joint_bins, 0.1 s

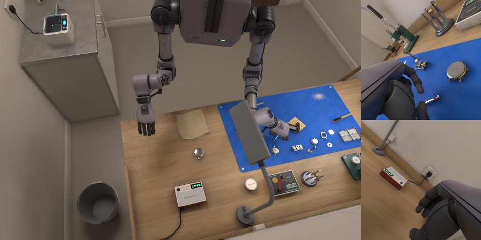R joints 6 -3 131 10 -87 -19, 484 -225 171, 26 0 -97, 91 34 24, 30, tips 15 24 124, 22 69 125, 5 69 125, -13 70 122, -33 71 109. L joints -5 8 102 -39 -94 69, 358 444 14, -16 19 -97, -26 -95 -15, 5, tips 16 -32 108, 22 -62 110, 5 -43 74, -11 -40 66, -27 -38 60. Torso joints 520. Base. Camera 965 -44 1178, -48 -4 -88, -13 99 2

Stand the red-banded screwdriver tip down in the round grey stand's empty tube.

128 128 128 128 128 128 80 128 128 128 128 128 128 128 128 128 128 128 128 128 128 128 127 128 127 128 129 129 14 128 128 128 128 128 128 128 128 128 128 128 128 128 128 128 128 128 128 128
